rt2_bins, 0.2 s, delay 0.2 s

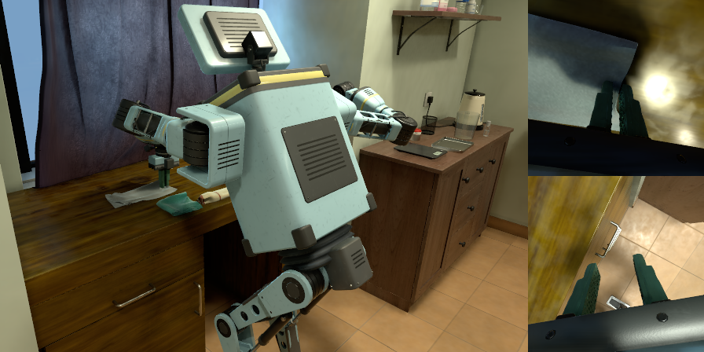R 242 -632 932, 17 -20 -97, -76 -65 0, 40. L 582 46 775, 0 5 -100, 1 -100 -5, 9. Base. Camera -730 878 1399, 64 -68 -36, -72 -69 4

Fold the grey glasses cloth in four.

0 128 128 128 128 128 128 163 128 128 128 128 128 128 241 128 128 128
